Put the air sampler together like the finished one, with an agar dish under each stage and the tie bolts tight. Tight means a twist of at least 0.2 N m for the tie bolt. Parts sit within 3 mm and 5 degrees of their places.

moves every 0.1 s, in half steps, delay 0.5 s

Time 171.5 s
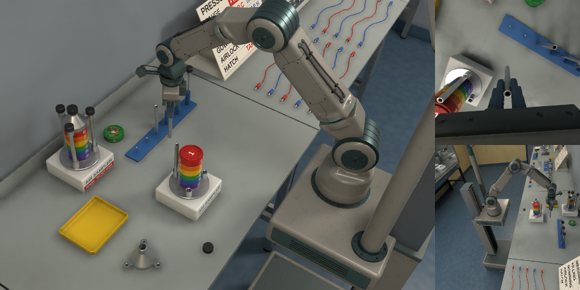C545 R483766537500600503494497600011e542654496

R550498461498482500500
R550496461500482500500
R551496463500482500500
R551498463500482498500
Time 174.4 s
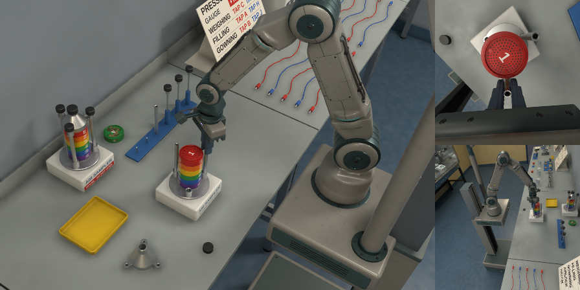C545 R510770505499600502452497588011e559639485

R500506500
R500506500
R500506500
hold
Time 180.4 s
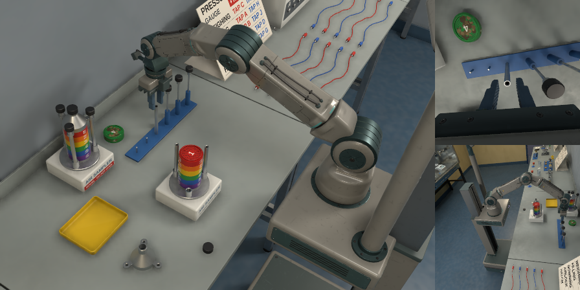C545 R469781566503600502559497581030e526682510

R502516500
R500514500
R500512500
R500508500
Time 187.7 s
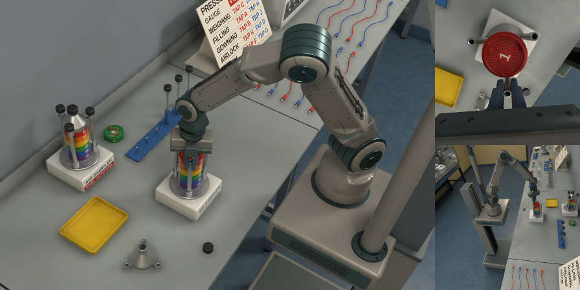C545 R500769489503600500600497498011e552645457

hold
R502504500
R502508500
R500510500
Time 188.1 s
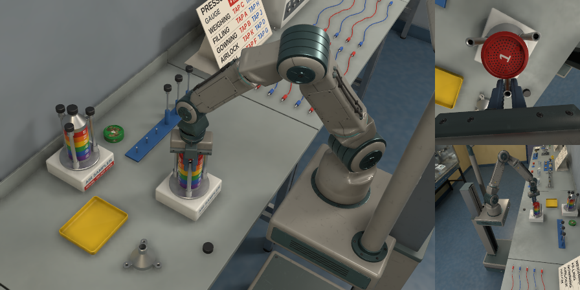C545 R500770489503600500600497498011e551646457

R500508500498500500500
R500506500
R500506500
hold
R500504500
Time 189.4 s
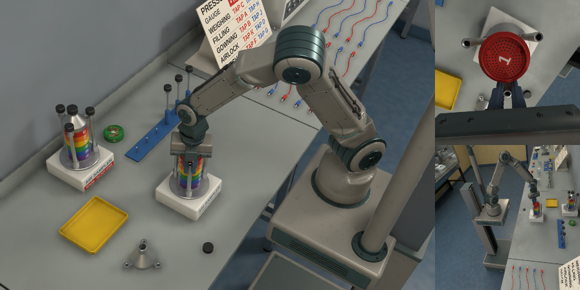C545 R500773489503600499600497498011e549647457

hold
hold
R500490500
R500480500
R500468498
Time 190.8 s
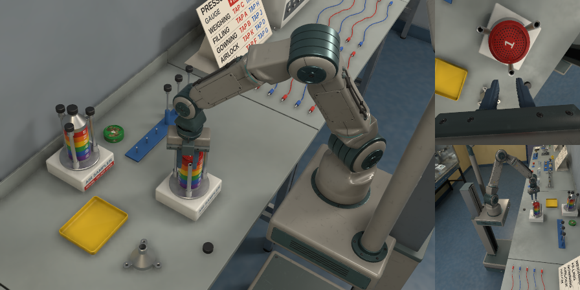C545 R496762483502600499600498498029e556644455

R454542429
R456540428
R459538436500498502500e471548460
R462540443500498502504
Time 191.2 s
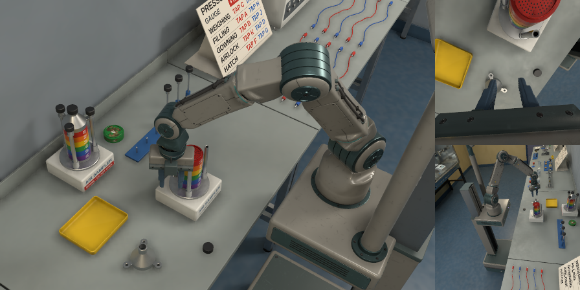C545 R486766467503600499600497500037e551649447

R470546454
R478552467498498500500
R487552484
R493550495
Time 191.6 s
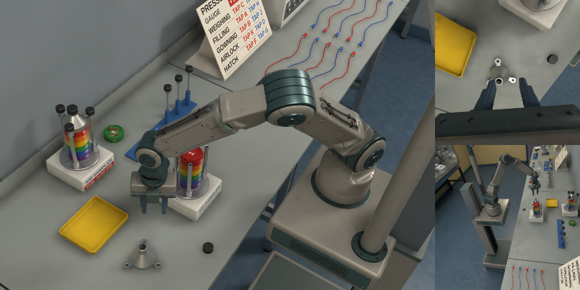C545 R476775452503600500600497502040e544659439

R498544498
R502538500
R502530502
R500524500
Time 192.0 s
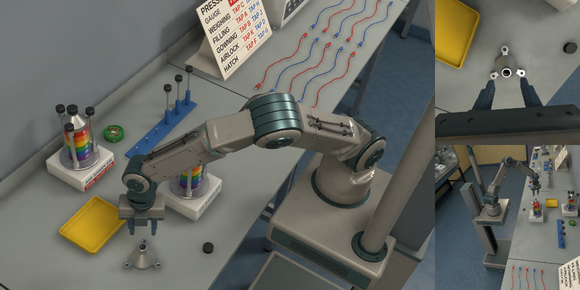C545 R470786443503600500600497503044e538668432

R500520500
R502516500
R502508500
hold
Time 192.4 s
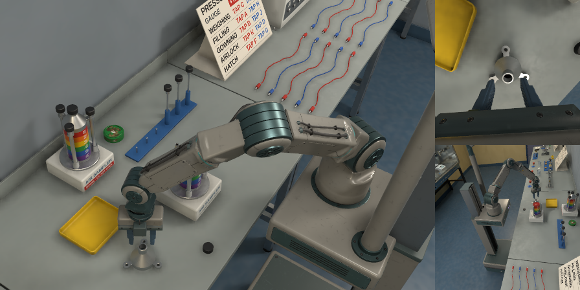C545 R470795443503600500600497504044e534674432

hold
R500508500500500500497
R500516500500500500494
R498520502
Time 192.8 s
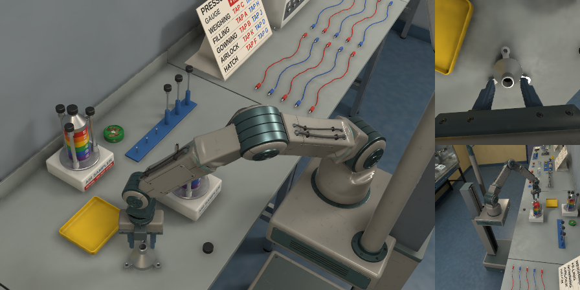C545 R470799443503600499600497504044e532677432

R498520502500500500492
R500518500
R502514500
R502508500
hold
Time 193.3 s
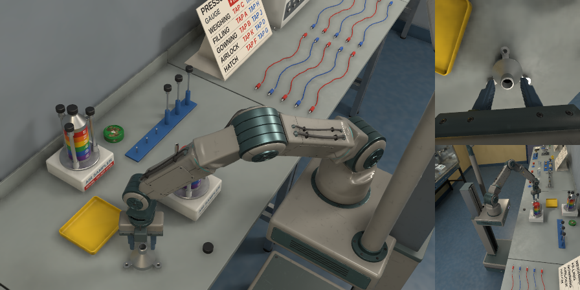C545 R470800443503600499600497503044e532678432

hold
R500500500500500500464
hold
hold
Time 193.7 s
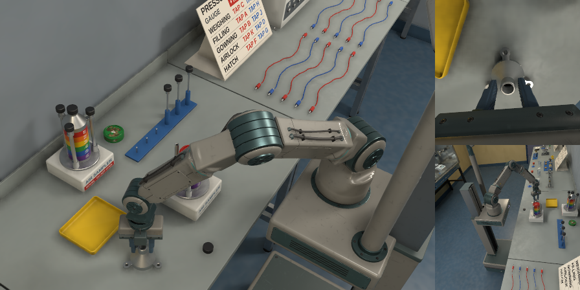C545 R470804443503600499600497504036e530680432

hold
hold
hold
hold
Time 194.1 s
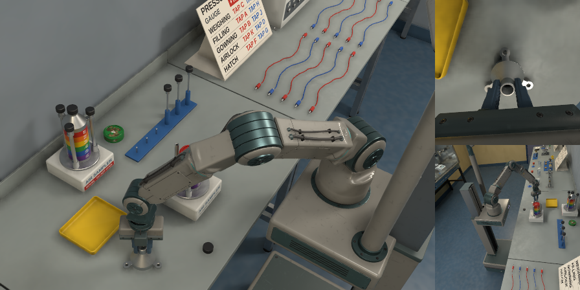C545 R470805443503600499600497504024e530681432

hold
R500494502
R500486502
R500476500
R500468498
R500456500
R500446502
R501438506500498500500
R504434510500496500500e529462501
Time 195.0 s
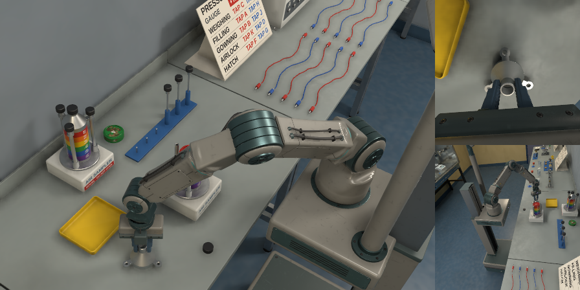C545 R470803443503600499600497503024e530680432

R509434517500490500500
R512440522500484500500
R515446530500482500500
R516450534500480500500
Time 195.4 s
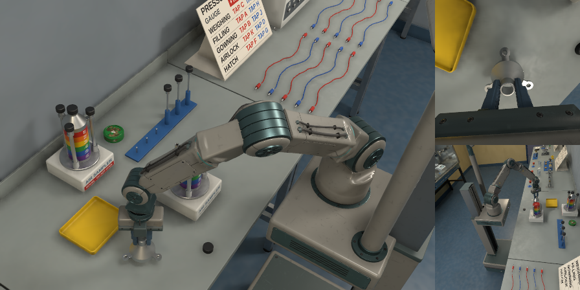C545 R470793443503600499600497504024e534674432

R518452534500480500500
R517454532500478500500
R517454532500478500500
R517452532500480500500
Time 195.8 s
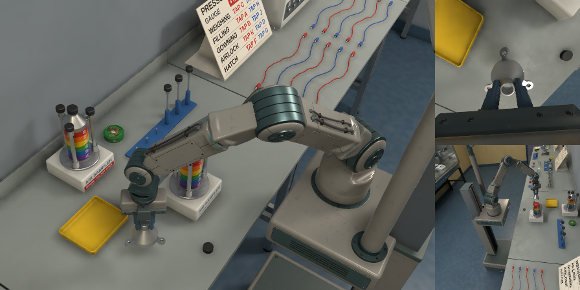C545 R472780447503600500599497512024e539666435

R518452534502480500500
R516452534502478500500
R515454532500478498500
R517452532500480498500
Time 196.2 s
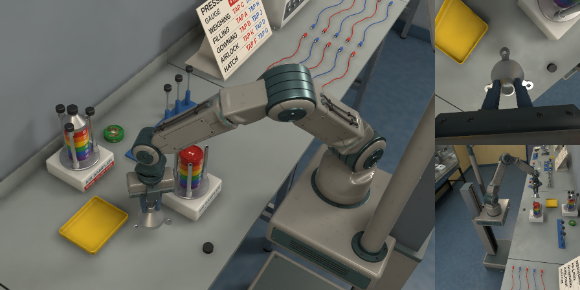C545 R475770454502600500596498528024e544657441

R518452534500480500500
R518456534500480500500
R520466537500478500500
R523474543500478500500
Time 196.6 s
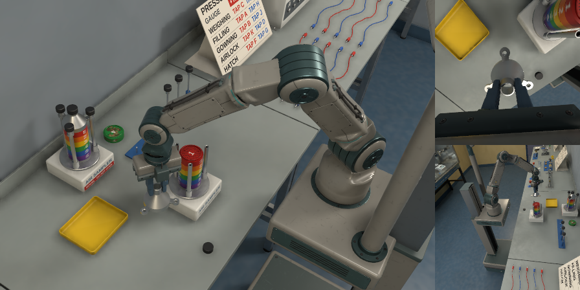C545 R478760461502600501590498542024e550650446

R525484551500480500500
R528492556500482500500
R528498556500482500500
R529500556500482500500
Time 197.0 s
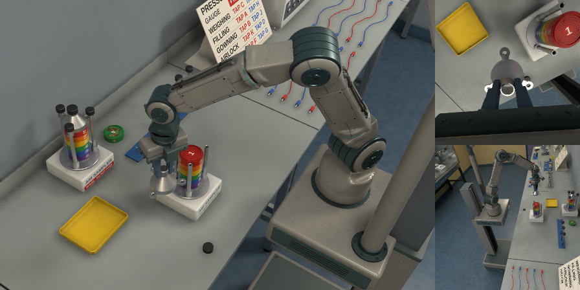C545 R482751468502600501583498556024e556644453

R529500556502480500500
R528498556502480500500
R527498552500482498500e509494517
R526498548500486500500
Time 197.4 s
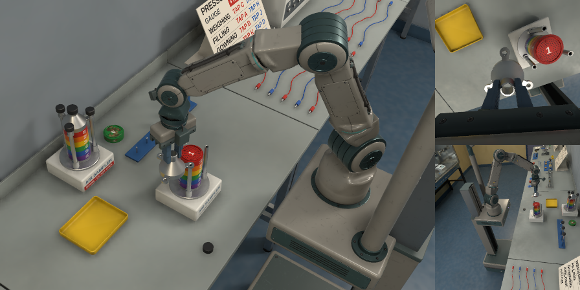C545 R487748478502600501574498567024e560640459

R523502543500488500500
R518504538500488500500
R513510528500490500500
R511516520500492500500
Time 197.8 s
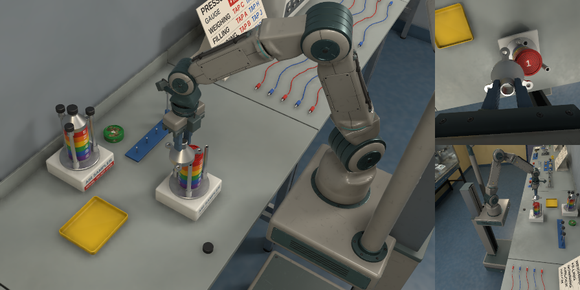C545 R493748490502600502563497577024e563638465

R508518513
R503514506
R500512502
R500510500
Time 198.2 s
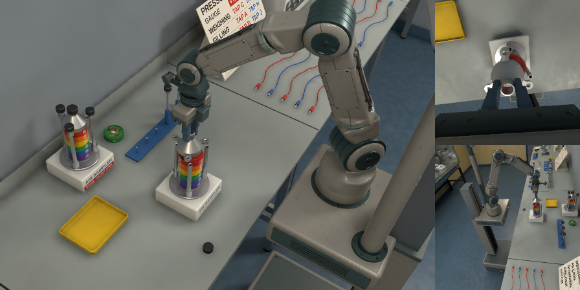C545 R498749499502600502556498583024e564637469

R500506500
hold
hold
R500502498500498500500
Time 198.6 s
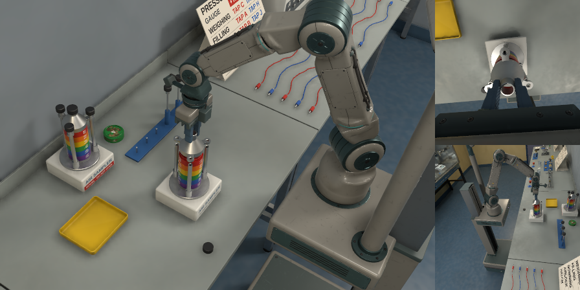C545 R499752501502600502553498584024e563637470

R500506498
R500510498
R500512500
R500510500
R500508500
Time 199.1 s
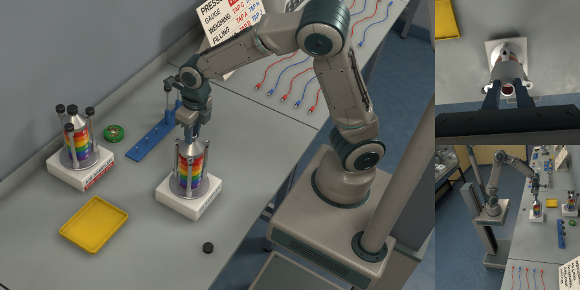C545 R499753501502600502553498584024e562638470

hold
R500502500500498500500
hold
R500502500500500500500
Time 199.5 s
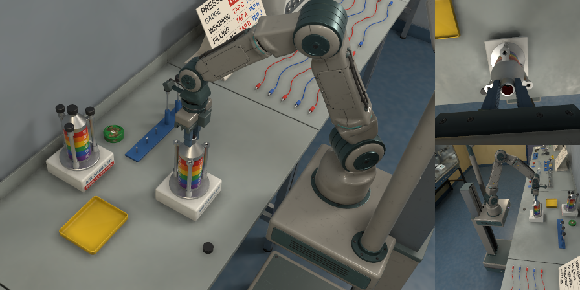C545 R499756501502600502553498585024e560639470

hold
hold
R500502500500500500514
R500502500500500500512
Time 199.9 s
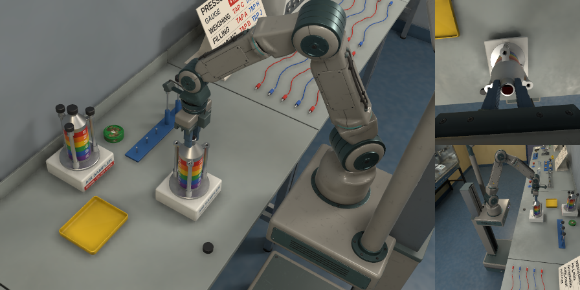C545 R499756501502600502552497585024e560639470

hold
hold
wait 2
R500490502
R500480502
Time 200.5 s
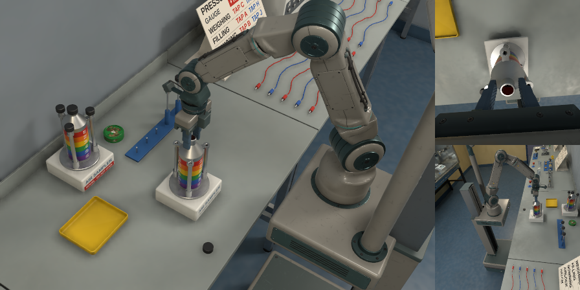C545 R498756500502600502552497585036e560639470

R501468504
R499462508500498500500
R494464523500494500500
R488474540500488500500
R483490556500484500500
R479504568500482500504
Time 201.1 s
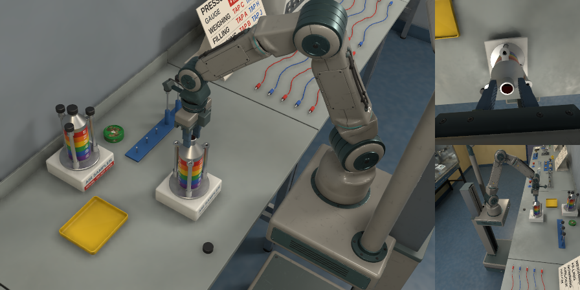C545 R498754501502600502552497585036e561638470

R480510574500480500500
R480510576500480500500
R480510576500480500500
R480512574500480500500
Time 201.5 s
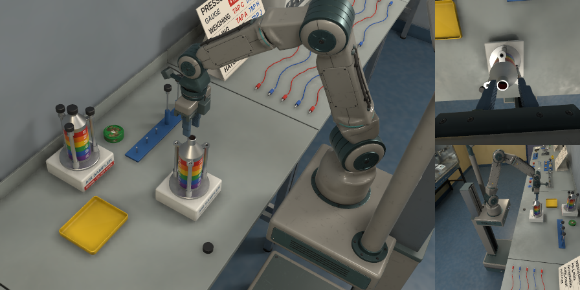C545 R497747505502600502548497588036e563637472

R482514576500480500500
R482512578500480500503e466528538
R482510578500480502500
R480510576500480502497
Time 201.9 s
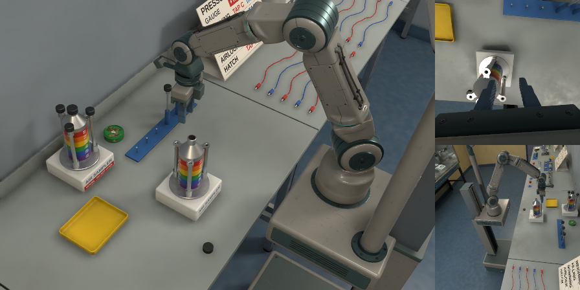C545 R493749520502600502535497593040e556641478

R480510576500480500500
R480510574502480500500
R480510574502480502500
R480508574500480502500
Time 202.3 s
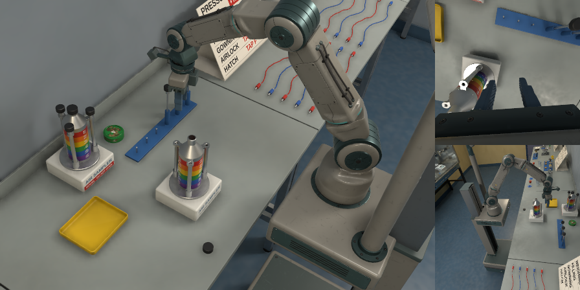C545 R489751536502600502521498598044e548647487

R482508574500480500500
R481510570500482500500
R484512561500484500500
R487514555500486502504
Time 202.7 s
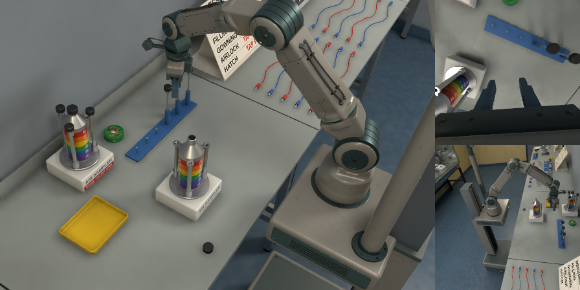C545 R484753552501600502506498600041e542654497

R489524544500488502500
R489534534500490500497
R493540521502494500500
R496542513
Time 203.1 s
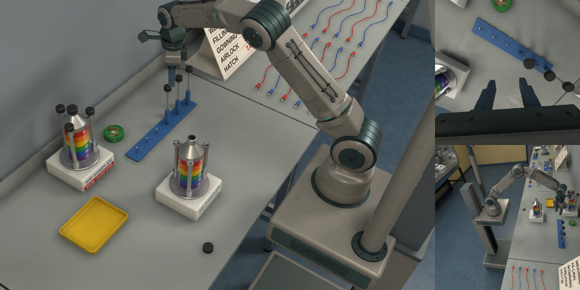C545 R480755568501600502491498600041e538663509

R501536504
R500530500
R500524500
R500518500
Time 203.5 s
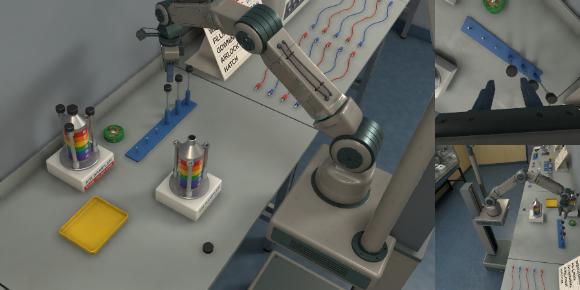C545 R478760577500600502482498598044e536672517

R500510500
hold
hold
hold
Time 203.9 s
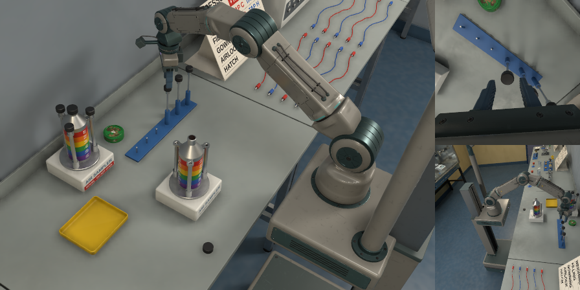C545 R477768579500600503481497598042e534675519

R500508500500500500496e493506497
R500516500500500500493
R498520500
R498514502
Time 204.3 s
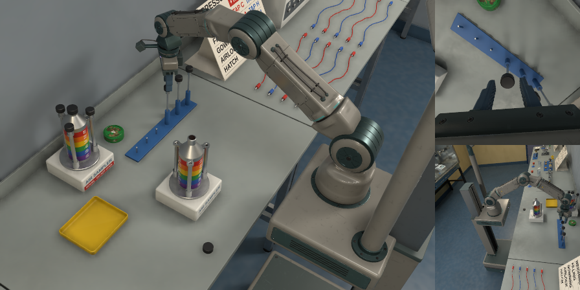C545 R477771579500600503481497598042e534677519

R500508502
hold
hold
R500500500500500500465
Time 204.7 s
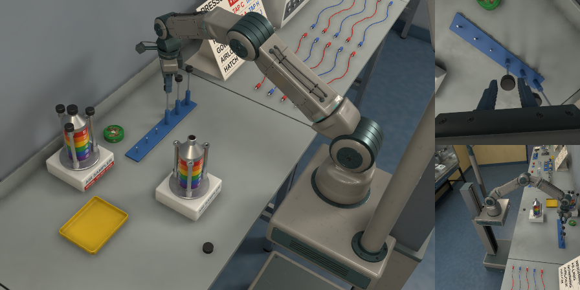C545 R477773579500600503481497598035e533678519

hold
hold
hold
hold
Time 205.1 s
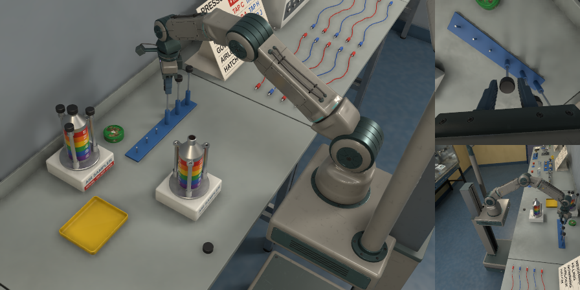C545 R477774579500600503481497598035e532679519

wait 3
R500494500
R500488498
R500480498
R502472498
R502460498
R500450498498500500500
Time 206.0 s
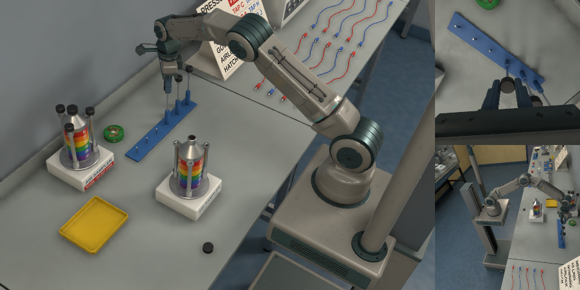C545 R477774579500600503481497598025e532679519

R500440498
R500432498
R501426494498496500500
R500430490500492500500
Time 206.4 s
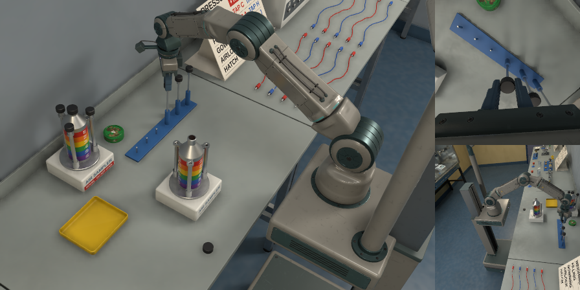C545 R477771579500600503481497598025e533677519

R503446481500484500500
R503462471500476500500
R504474465500472500500
R502480463500470500500
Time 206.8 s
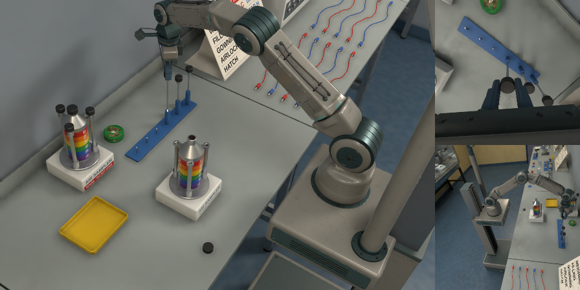C545 R477758578500600503481497598025e536672517

R504482461500468500500
R504482463500468498500e510474474
R506480463500470498500
R504482463500470500500
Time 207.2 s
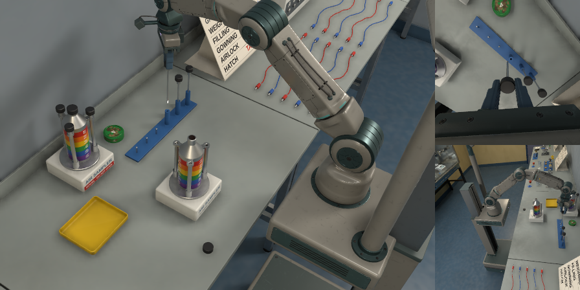C545 R477747574500600503470497595025e539665514

R504482463500470500500
R504480465500470500500
R504480461498470500500
R504482461498470500500
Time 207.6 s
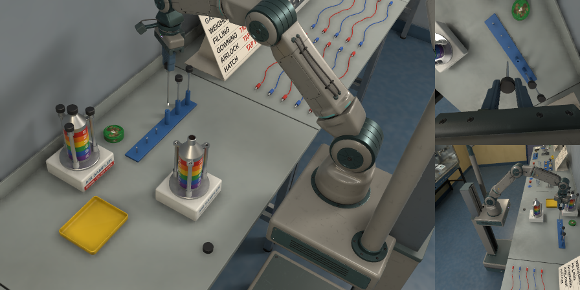C545 R478743566499600503449497586025e542659509

R504482461500468500500
R504482463500468500500
R504480463500470500500
R504480463500470500500
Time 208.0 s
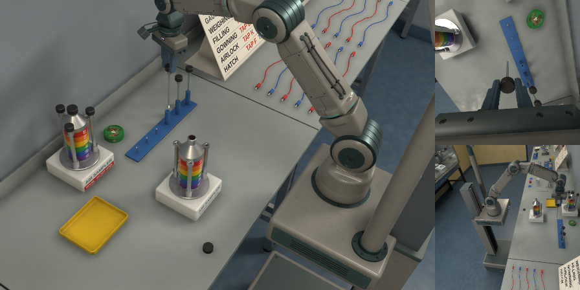C545 R479739558499600502431497573025e545654505

R502482463500470500500
R502482461500470500500
R502482461500470500500
R504480463500468500500
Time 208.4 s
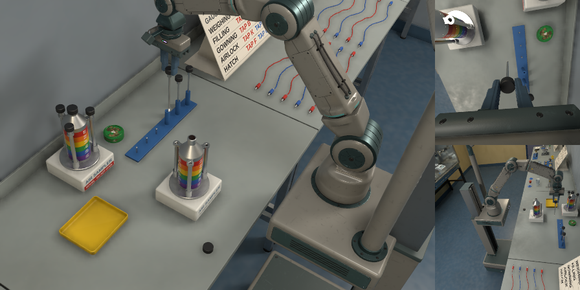C545 R480735550498600502416497555025e549649501

R504482463500468498500
R504482463500470500500
R504482461500470500500
R504480463500470500500
